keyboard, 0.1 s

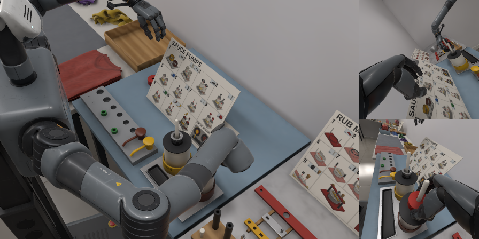R 71 928 663, -37 93 2, 5 0 100, 48, tips 17 14 124, 26 78 125, 6 79 125, -13 42 57. L -98 764 1136, 28 93 -24, -71 37 60, 34, tips 16 -21 124, 26 -72 125, 6 -72 125, -13 -40 66. Base. Camera 1967, 0 74 68, 100 0 0

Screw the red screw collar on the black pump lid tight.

R> e3 x15
